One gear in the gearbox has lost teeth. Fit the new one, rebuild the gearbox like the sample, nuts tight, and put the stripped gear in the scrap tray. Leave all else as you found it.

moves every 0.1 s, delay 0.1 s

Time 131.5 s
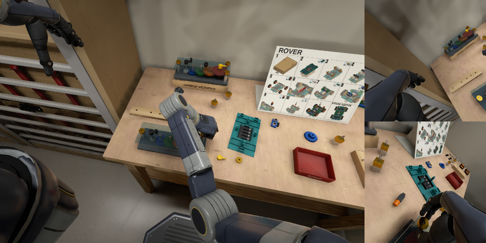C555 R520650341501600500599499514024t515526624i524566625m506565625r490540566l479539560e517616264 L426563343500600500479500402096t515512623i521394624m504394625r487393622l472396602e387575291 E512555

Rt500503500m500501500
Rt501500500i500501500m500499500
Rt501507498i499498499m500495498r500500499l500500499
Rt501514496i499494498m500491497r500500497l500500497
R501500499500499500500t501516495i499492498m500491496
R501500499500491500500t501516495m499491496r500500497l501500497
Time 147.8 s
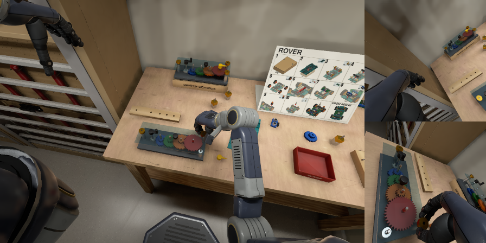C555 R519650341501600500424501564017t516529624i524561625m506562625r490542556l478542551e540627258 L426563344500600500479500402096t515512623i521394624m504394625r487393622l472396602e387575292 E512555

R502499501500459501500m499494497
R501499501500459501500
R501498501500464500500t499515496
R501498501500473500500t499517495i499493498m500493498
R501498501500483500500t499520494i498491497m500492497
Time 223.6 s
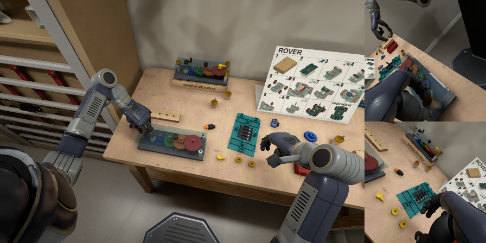C555 R571635311500600500495500600036t515521624i524572626m506572625r490540566l479539559e550632232 L457651345500600500410500544017t515469624i524438625m506438624r490460563l479461556e416615288 E512555

L501499498500476500500i498510497l501499498
L501499498500467500500m500508497r500500497l500499498
L501499499500462500500
L501499499500460500500i498509497r500499497l500500498
L501499499501460500500e523518466
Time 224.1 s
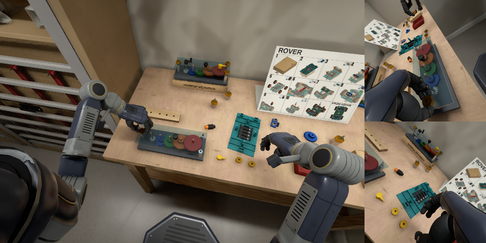C555 R571635311500600500495500600036t515521624i524572626m506572625r490540566l479539559e550632232 L456651345500600499401500483017t514469624i524438625m506438625r491459559l479460553e423625273 E512555

L501499499501460500500t503481493r499499498l500499498
L501499499500460500500
L501499499500459500500
L501499500500459501500t503480494r500499499l500499499
L501499500500460501500
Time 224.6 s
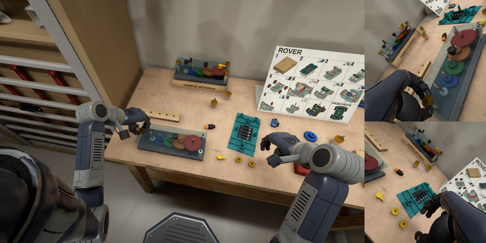C555 R571635311500600500495500600036t515521624i524572626m506572625r490540566l479539559e550632232 L456651345500600499441499419017t514469624i524438625m506438625r490458557l478459551e441632257 E512555

L501499499501460500500
L500499499501460500500
L500499500500460501500t504482494i498508497m500507497r500499500
L500500500500460501500t504484495i499507498m500506498
L500500499501460500500t503486496m501505498
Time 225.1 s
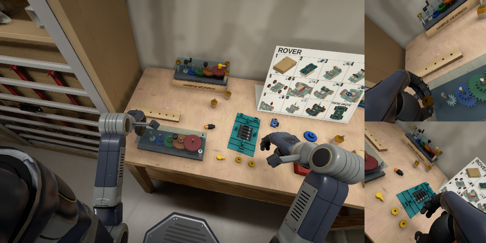C555 R571635311500600500495500600036t515521624i524572626m506572625r490540566l479539559e549632233 L456650345500600499513499401017t514469624i524438625m505437625r490457556l478458551e450632249 E512555

L500500499500460500500i499507498
L500500499500460500500m500506498e466499536
L500500499500460500500
L500500499500465501500
L500499499500473501500
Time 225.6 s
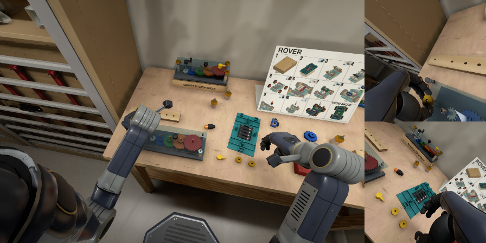C555 R571635311500600500495500600036t515521624i524572626m506572625r490540566l479539559e549632233 L456650344500600500576500435017t514469624i524437625m506437625r490457556l478458551e437630267 E512555

L500499499500484500500
Lt503488497i498507498
Lt503491497i498506498m501505498
hold
Lt502491498m500504499
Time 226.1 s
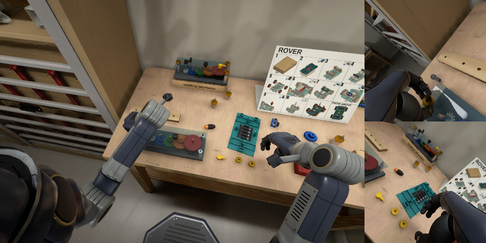C555 R571635311500600500495500600036t515521624i524572626m506572625r490540566l479539559e549632232 L456650344500600500584500446018t515469624i524437625m506437625r490457556l478458551e437629272 E512555

Lt501496499i499503499m500502499
L500499499500499500500t499500500i501500500m499500500
Lt500501500i500498500m500498500
L500500499500500500500t500502500i500497500m500497500
Lt500503500i499496500m500496500
Lt500505500i500496500m500495500r500501502l500501502
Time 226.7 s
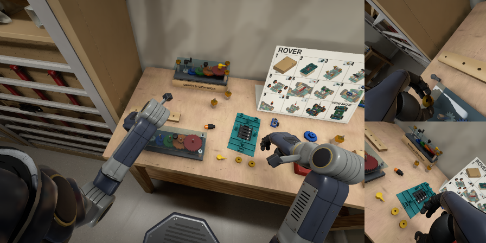C555 R571635311500600500495500600036t515521624i524572626m506572625r490540566l479539559e549632233 L456650344500600500584500446024t515472624i524433625m506433625r490457556l478458551e436629272 E512555

Lt500504500m500497500r500503504l500501503
Li500499500r500502506l501502506
L500499499500506500500r500500504l500501504
L500499499500516500500r500500503
L499499499500527500500r500500502l500500502
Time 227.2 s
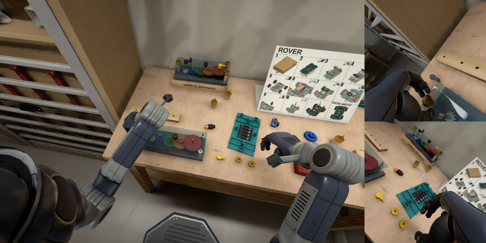C555 R571635311500600500495500600036t515521624i524572626m506572625r490540566l479539559e549632232 L456650344500600500578500437030t515476624i524431625m506430625r490459562l478460556e437630268 E512555

L500499498500538500500r500500502
L500498498500543500500r500500502
L500497499501543500500r500500502l500500501
L499497500501543500500l500500501
L499498501501544500500
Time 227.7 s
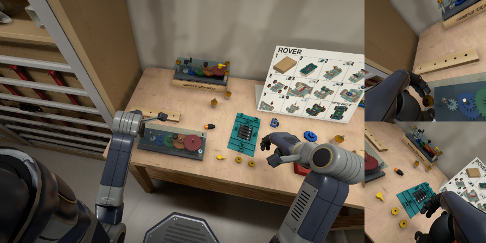C555 R571635311500600500495500600036t515521624i524572626m506572625r490540566l479539559e549632233 L456649345500600499510499401030t515476624i524431625m506430625r490459565l478460558e450632250 E512555

L499499500501545500500l501501501
L499499499500546500500
L499498499500546500500e461497524
L499498499500545499500
L499499498499545499500
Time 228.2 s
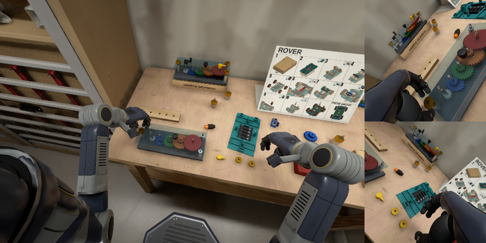C555 R571635311500600500495500600036t515521624i524572626m506572625r490540566l479539559e549632233 L456649345500600500431500428030t515476624i524431625m506430625r490459566l479461559e435631259 E512555

L500500499499546500500
L500500499500546500500
L500499499500545500500
L500499499499539500500
L500499499499530500500e484481528
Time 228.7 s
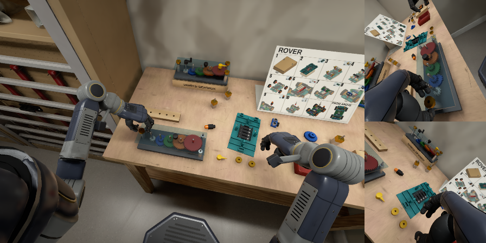C555 R571635311500600500495500600036t515521624i524572626m506572625r490540566l479539559e550632232 L457649345500600500400500504030t515476624i524431625m506430625r490459566l479461559e417621279 E512555

L500501499500519500500
L500504498500508500500
L501504498500502500500
L500502499
hold
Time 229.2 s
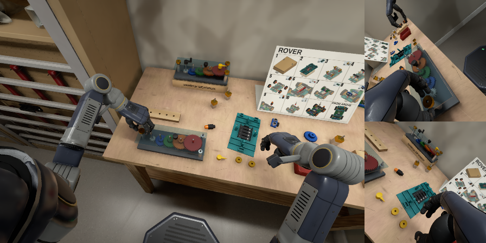C555 R571635311500600500495500600036t515521624i524572626m506572625r490540566l479539559e549632232 L457650345500600500402500522030t515476624i524431625m506430625r490459566l479461559e415618283 E512555

hold
Lt500496500i500504500m500504500
hold
Lt500496500i500505500m500505500
Lt500496500m500504500
Lt501496499m500501499
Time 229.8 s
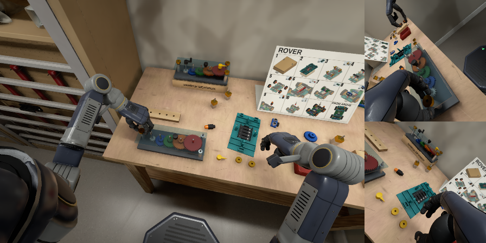C555 R571635311500600500495500600036t515521624i524572626m506572625r490540566l479539559e550632232 L457650345500600500402500522022t515472624i524436625m506436625r490459566l479461559e415618283 E512555

Lt501489497i499504498m500503498r500500498l500500498
Lt502482494i498508497m500506497r500500497
Lt502481494i498508497m500507497l501500497
L501499498500498500500t502481494i499509498m500508498r500500497
L502499498500491500500i499510497r500500497l501500497
L502499499500482500500t503481494m500508497
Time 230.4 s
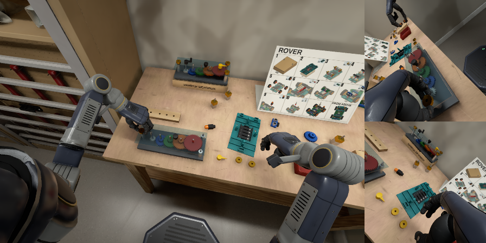C555 R571635311500600500495500600036t515521624i524572626m506572625r490540566l479539559e550632232 L457651345499600500402500519018t514470624i524437625m506437624r490459562l480461556e416619281 E512555

L501499499500472500500i498508498m500507497r500500497l500500498
L501499498500463500500l500500498
L501499498501460500500
L501499498501459500500r500499498l500499498
L501499499500459500500
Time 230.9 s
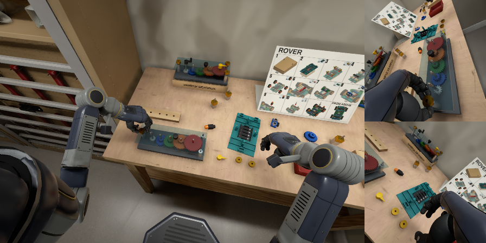C555 R571635311500600500495500600036t515521624i524572626m506572625r490540566l479539559e550632232 L456650345500600500409500458018t514470624i523437625m506438624r491460559l479461553e429629264 E512555

L501499499500459500500
L501499499500459501500t504480494r499499499l500499499
L501499499500459501500
L501499499500459500500
L501499499500459500500i499509497r500499499l500499500
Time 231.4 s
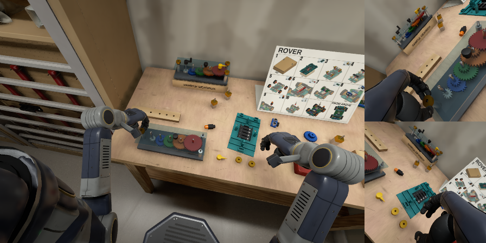C555 R571635311500600500495500600036t515521624i524572626m506572625r490540566l479539559e549632233 L456650345500600499466499406017t514470624i523437625m506438624r490458557l479459551e448632251 E512555

L501500499500459501500
L501500499501459501500
L501500499500459500500
L501500500500459500500e465499531
L501500500500459501500
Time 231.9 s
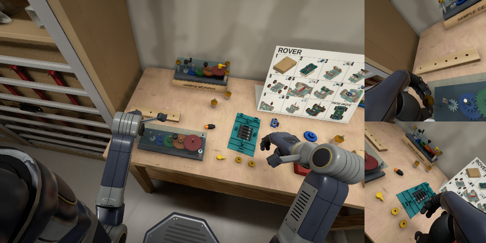C555 R571635311500600500495500600036t515521624i524572626m506572625r490540566l479539559e549632233 L456650345501600499542499409017t514469624i524437625m506437624r490457556l478458551e443632255 E512555

L500500500500460501500
L500499500500467501500
L500499500500476500500
L500499500500487500500
Lt505481494
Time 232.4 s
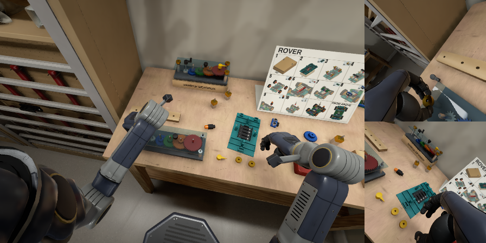C555 R571635311500600500495500600036t515521624i524572626m506572625r490540566l479539559e549632232 L456650344500600500586500448017t513469624i524437625m506437624r490457556l478458551e436629273 E512555

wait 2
Lt504486496i499507498m499506498
Lt501495499i500502499m500502499
Lt500501500i500499500m500499500
Lt500502500i500498500m501498500
Lt500503500i500497500m500497500
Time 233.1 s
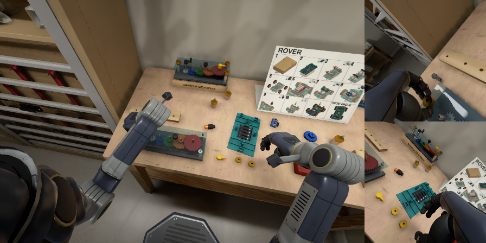C555 R571635311500600500495500600036t515521624i524572626m506572625r490540566l479539559e549632233 L456650344500600500586500449020t514471624i524436625m506436624r490457556l478458551e436629274 E512555

Lt500503500i500496500m500496500
L500500499
Lt501502500r500501502l500501502
L500500499500502500500i500499500r500503503l500501503
L500499499500510500500m500499501r500502506l501503504
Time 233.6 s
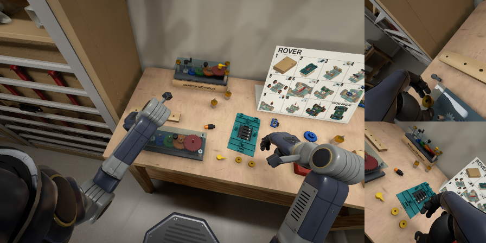C555 R571635311500600500495500600036t515521624i524572626m506572625r490540566l479539559e549632232 L456650344500600500586500449028t514475624i524432625m506432624r490458557l478459552e436629273 E512555

L499498499500520500500r500501504l501501505
L499499498500531500500r500500503e506507464
L500499498500539499500r500500502l500500503
L501498499500542499500r500500502
L501498499501542500500r500500502l500500502
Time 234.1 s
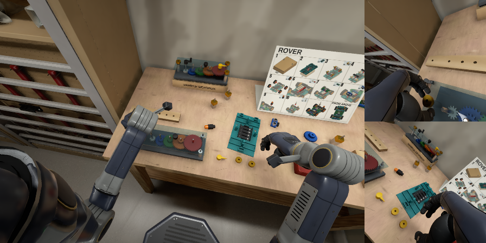C555 R571635311500600500495500600036t515521624i524572626m506572625r490540566l479539559e549632233 L456650344501600499548498412029t514475624i524431625m506431625r490460563l479461558e444632254 E512555

L500498500501543500500r500500502
L499498500501544500500r500500502l500500501
L499499500501545500500
L499499499501546500500
L499499498500546500500
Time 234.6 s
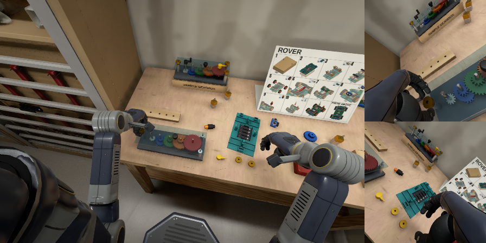C555 R571635311500600500495500600036t515521624i524572626m506572625r490540566l479539559e549632233 L456649345500600500466500406029t514475624i524431625m506431625r490460566l478461560e443632254 E512555

L499498498499546500500e449490528
L500499499499546500500
L499500499499546500500
L499500498499546499500
L500499499499546499500
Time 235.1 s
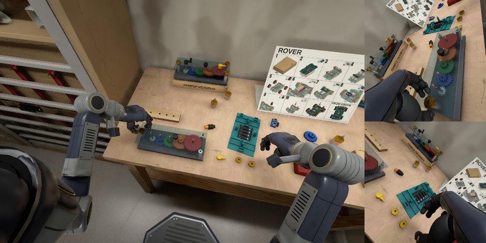C555 R571635311500600500495500600036t515521624i524572626m506572625r490540566l479539559e550632232 L456649345499600500406499467029t514475624i524431625m506431625r490460566l478461560e419624271 E512555

L500499499500539500500
L500499499500529500500
L500501498500517500500e492489516
L500504498
L500504499
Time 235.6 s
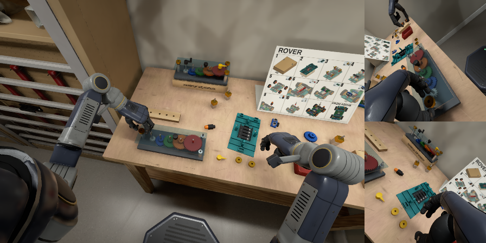C555 R571635311500600500495500600036t515521624i524572626m506572625r490540566l479539559e549632232 L457649345500600500402500522029t514475624i524431625m506431625r490460566l478461560e413616283 E512555

L500502499
hold
hold
Lt501499500i500501500m500502500
Lt501496500i500505500m500505500
Lm500505500
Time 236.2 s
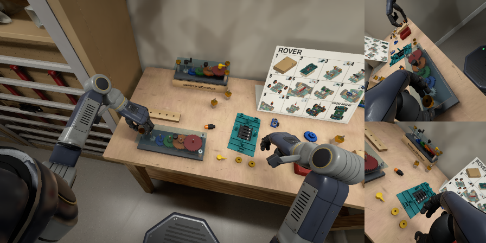C555 R571635311500600500495500600036t515521624i524572626m506572625r490540566l479539559e549632232 L457650345500600500402500521028t515475624i524432625m506432625r490460566l478461560e413617283 E512555

Lt500496500i500505500m500504500
Lt500499500i500501500m500501500
Lt501492498i499503499m500505498r500500499l501500499
Lt501484495i499507497m500508496r500500497l501500497
Lt502480493i499509497m500510495
Lr500500497
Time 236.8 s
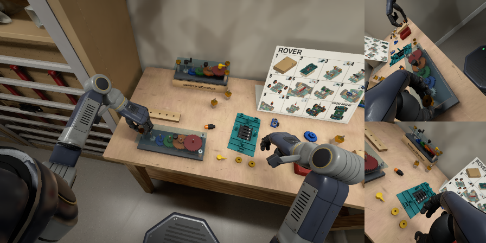C555 R571635311500600500495500600036t515521624i524572626m506572625r490540566l479539559e549632232 L457650345499600500402500521018t515470624i524437625m506437625r490460564l479461558e413617283 E512555

L501499499500494500500i498509498m499510497r500500497l500500498
L501499499500485500500l500500498
L501499499500475500500r500500497l500499498
L501499499500465500500t501481494r500500497l501499498
L501499499501461500500
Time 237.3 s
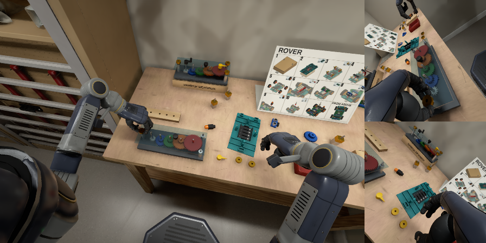C555 R571635311500600500495500600036t515521624i524572626m506572625r490540566l479539559e550632232 L457650345500600499400500492017t516470624i524438625m505438625r490460560l479460555e418623273 E512555

L501499499501460500500r500499498l500499498
L501499499500459500500
L501499499500459500500
L501499499500460501500t502482494i499508497m500508496r500499499l500499498
L501499499500460501500
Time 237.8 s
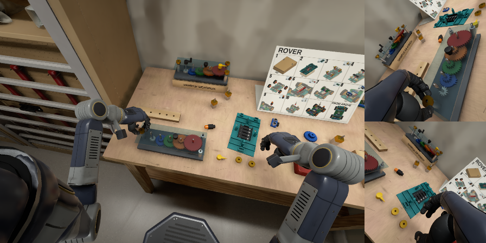C555 R571635311500600500495500600036t515521624i524572626m506572625r490540566l479539559e550632233 L456650345501600500435500424017t514470624i524438625m505438625r490459558l479459552e439632256 E512555

L501499499500460501500t503483495i499507498r499499499
L501499499500459501500t503481494i498507497r499499499
L501499499500459501500t504481494
L501499499500460500500i498508497r500499499
L501499499500460500500m500509496
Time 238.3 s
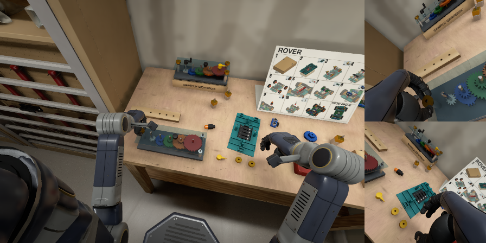C555 R571635311500600500495500600036t515521624i524572626m506572625r490540566l479539559e549632233 L456650345500600499508499400017t514469624i524438625m505437625r490458556l478458551e451632249 E512555

L501500499500460501500e462499528
L500500499500460501500
L499499499500460501500
L500498500500465501500
L500499500500474500500
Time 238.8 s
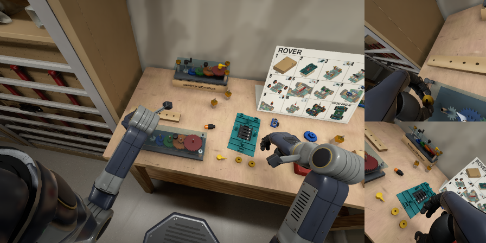C555 R571635311500600500495500600036t515521624i524572626m506572625r490540566l479539559e549632232 L456650344500600500575500433016t515469624i524437625m505438625r490457556l478458550e435629269 E512555

L500499500500485500500
L500498500500494500500
hold
L500499499
hold
Lt502484495m500508497
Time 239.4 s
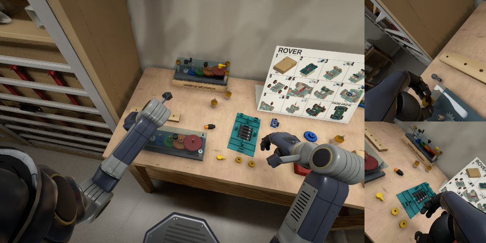C555 R571635311500600500495500600036t515521624i524572626m506572625r490540566l479539559e549632232 L456650344500600501586500449017t515469624i524437625m505437625r490457556l478458550e435628274 E512555

Lt501493498i499504499m500504499
Lt500501500i500499500m500499500
Lt500502500i500498500m500498500
Lt500502500i500497500m500497500
Lt500503500i500496500m500497500
Li500497500m500497500
Li500499500r500500501l500500501
Lt501502500i500499500m501498500r500500503l500502504
L499499499500507500500r500501504l501503504
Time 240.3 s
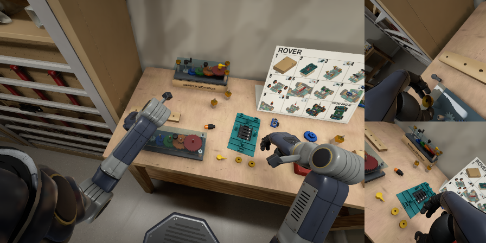C555 R571635311500600500495500600036t515521624i524572626m506572625r490540566l479539559e549632232 L456650344500600501586500449026t514474624i524432625m505432625r490457556l478458551e435628274 E512555

L499499499500517500500r500502507l500501504
L499500499499528500500i500499500r500501504l500500502e502506470
L500500498499538500500r500499503l500500502
L501499498500541500500r500500502
L501497499501541500500r500500502l500500502
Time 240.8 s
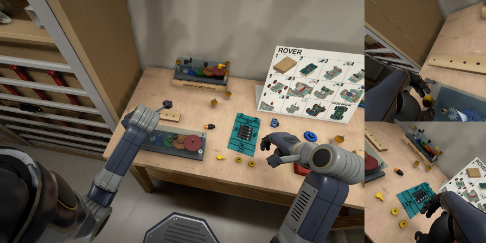C555 R571635311500600500495500600036t515521624i524572626m506572625r490540566l479539559e549632232 L456650344500600499552499415029t515475624i524431625m506431625r490458563l478460556e441632255 E512555

L500497500501541500500
L499498500501543500500r500501501l500500502
L499499500501545500500r500501501
L499499500501545500500r500501501l501501502
L499499499500546500500e453496520
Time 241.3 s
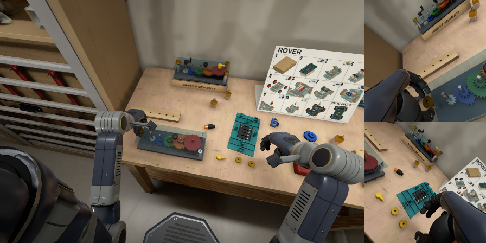C555 R571635311500600500495500600036t515521624i524572626m506572625r490540566l479539559e549632233 L456649345499600500472500404029t515475624i524431625m506431625r490460565l478460559e444632253 E512555

L500499498500546500500
L499500498499546500500
L500500498499546499500
L499500499499546499500
L500500499499546500500
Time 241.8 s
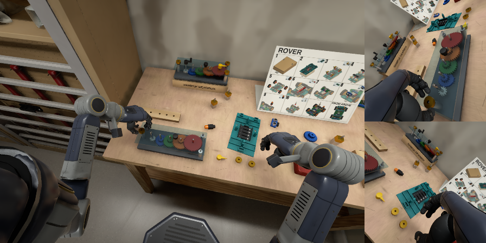C555 R571635311500600500495500600036t515521624i524572626m506572625r490540566l479539559e550632232 L457649345500600500408500460029t515475624i524431625m506431625r490460566l479461560e418624269 E512555

L500499499500542500500
L500498499500533500500e484479531
L500500499500522500500
L500503499500510500500
L501503499
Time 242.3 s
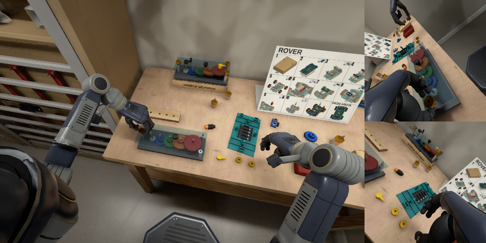C555 R571635311500600500495500600036t515521624i524572626m506572625r490540566l479539559e549632232 L457649345500600500402500521029t515475624i524431625m506431625r490460566l479461560e410615283 E512555

hold
L500500499500500500500
L500500499
hold
Lt500497500i500504500m500505500
hold
Lm500505500
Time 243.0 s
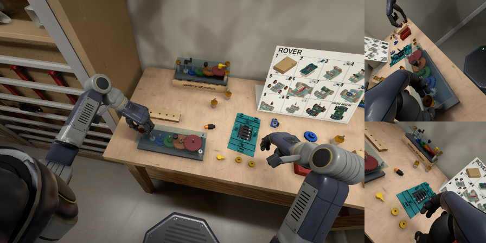C555 R571635311500600500495500600036t515521624i524572626m506572625r490540566l479539559e550632232 L457650345500600500402500522026t515474624i524433625m506434625r490460566l479461560e411615283 E512555

Lt500502500i500504500
Lt500497500i500501500m500501499l500500499
Lt501489498i499504499m500505498r500499498l500500498
Lt502481495i499507498m500508497r500500497l501500497
Lr500500497
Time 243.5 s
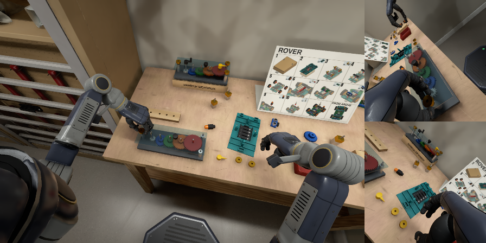C555 R571635311500600500495500600036t515521624i524572626m506572625r490540566l479539559e550632232 L457650345500600500402500522019t515471624i523437625m506438624r490460565l479461558e411615283 E512555

L501499499500497500500t502483495i499508498m500508497r500500497l501499497
L501499499500489500500t502483495r500500497
L501499498500479500500r500500497l500500498
L501499498500468500500t502482494m499508497r500500497l500500498
L501499498500462500500t503480494i499508498m499509497l500500498
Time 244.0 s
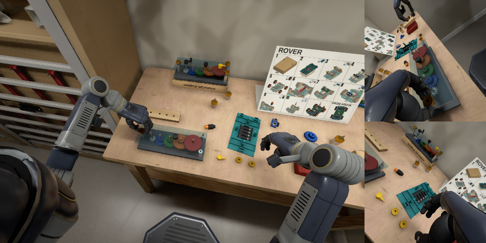C555 R571635311500600500495500600036t515521624i524572626m506572625r490540566l479539559e550632232 L457650345500600500400500498017t514470624i524438625m507439624r490460560l479461555e414620275 E512555

L501499498500460500500r500499497l500499498
L501499498500459501500i499509497l500499498e532519466
L501499498500459501500i498508497
L501500498500459500500t503483494m500508496r499499499l500499499
L501500498500459500500t504484495i499507498
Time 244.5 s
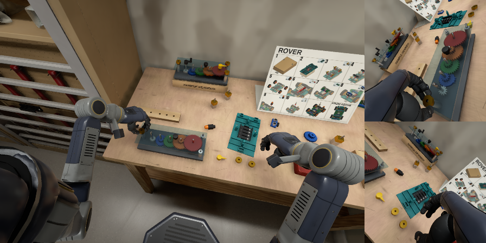C555 R571635311500600500495500600036t515521624i524572626m506572625r490540566l479539559e550632232 L456650345500600499430500428017t514470624i524437625m506439625r490459557l479459552e434631257 E512555

L501500499500460501500t504482494i499508497r500499499l500499499
L502499499500460501500t504481494i499509497m500509496r500498499
L502499498500459501500
L502499499500459501500
L502500499500460500500
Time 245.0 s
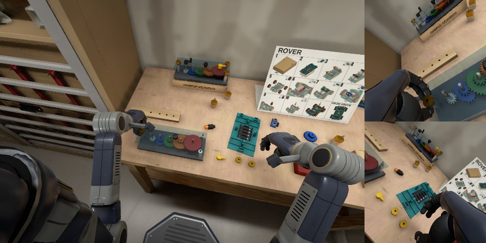C555 R571635311500600500495500600036t515521624i524572626m506572625r490540566l479539559e549632232 L455650345500600499502499400017t515470624i524438625m506439624r490457556l478458551e451632249 E512555

L502500498500461500500
L502500498500461501500
L501500499500460501500
L501500500500462500500
L502499500500469500500
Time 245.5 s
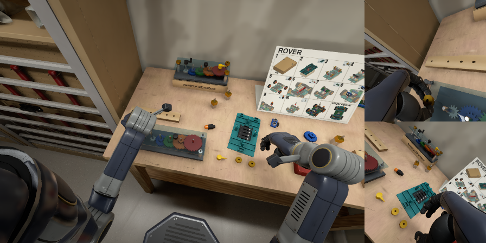C555 R571635311500600500495500600036t515521624i524572626m506572625r490540566l479539559e550632232 L456650344500600500570500429017t515470624i524437625m507439624r490457556l478458551e435630267 E512555

L501499500500479501500
L501499500500490501500
hold
hold
Lt503487496i499506498m499506497
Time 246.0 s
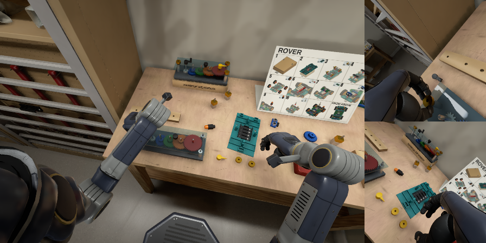C555 R571635311500600500495500600036t515521624i524572626m506572625r490540566l479539559e550632232 L456650344500600500586500449017t514470624i524437625m506438624r490457556l478458551e435628274 E512555

Lt501497500i500501500m500501500
Lt500501500i500499500m500499500
Lt500502500i500498500m501498500
Lt500503500i500497500m500497500
Lt500503500i500496500m500497500
Li500498500m500497500
Li500499500m500497500r500501501l500500501
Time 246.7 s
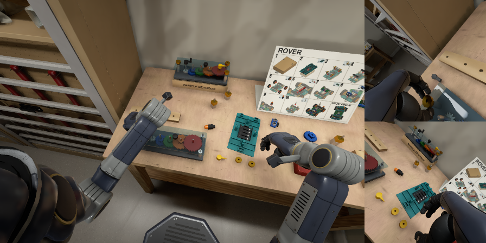C555 R571635311500600500495500600036t515521624i524572626m506572625r490540566l479539559e549632232 L456650344500600500586500449026t514474624i524433625m507434625r490457556l478458551e434628274 E512555

Lt501501500i500499500r500502503l500501504
Lt501501500m500498500r500503505l501503504
L500500499500503500500r500501506l500501504
L500499499500512500500i500499500r500501504
L500499499500522500500l500500502e498505478
